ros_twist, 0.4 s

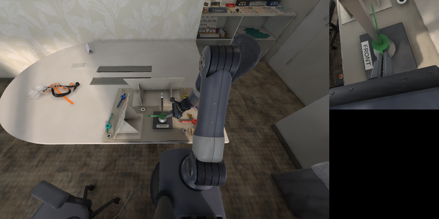R 423 130 88, 0 64 -77, 100 0 1, 2. Base. Head 0 56. Camera 12 153 778, 56 0 -83, 0 -100 0

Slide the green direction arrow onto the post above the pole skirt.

twist: {linear: {x: 0.000, y: 0.000, z: -0.024}, angular: {x: 0.00, y: 0.00, z: 0.00}}
gripper: {position: 0.000}
cmd_vel: {linear: {x: 0.000, y: 0.000}, angular: {z: 0.000}}
head: {pan: 0.00, tilt: 0.00}
